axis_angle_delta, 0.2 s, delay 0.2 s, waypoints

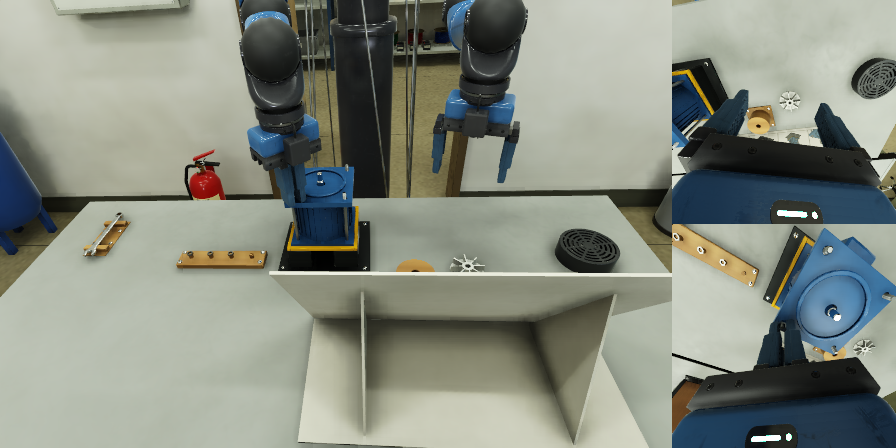R 517 -120 164, 0 0 -100, -61 79 0, 9. L 460 171 169, 0 0 -100, 34 94 0, 94. Camera 1042 -4 525, -78 -7 -63, -5 100 -6

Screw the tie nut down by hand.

right position: 0.0 0.1 0.0; rotation: 0.65 0.60 -0.47 0.1; gripper: 0.8
left position: -0.1 0.0 0.0; rotation: -0.39 -0.38 0.84 0.2
